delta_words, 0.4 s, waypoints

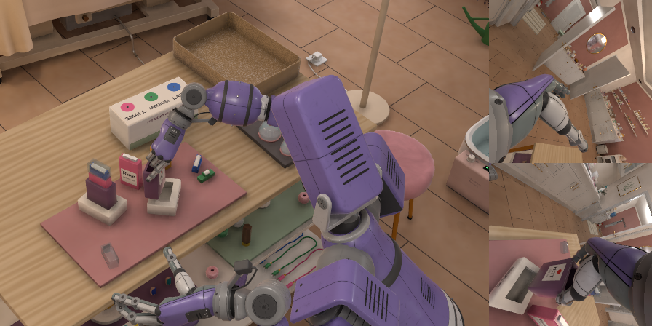R -146 1523 1520, -44 89 11, -22 0 -97, 51, tips 16 2 124, 15 92 127, 6 45 62, -10 43 56. L -104 1110 839, -70 7 71, 67 -26 69, 96, tips 15 12 123, 21 -106 124, 4 -106 125, -13 -107 122. Base. Camera 1697, 4 70 71, 100 -6 0

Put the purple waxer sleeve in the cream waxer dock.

R right 26 down 16 away 23 ccw 8 tipright 1 close 15t501526498i500487501m500500500r500500500 L near 1 tipaway 0 B500500500
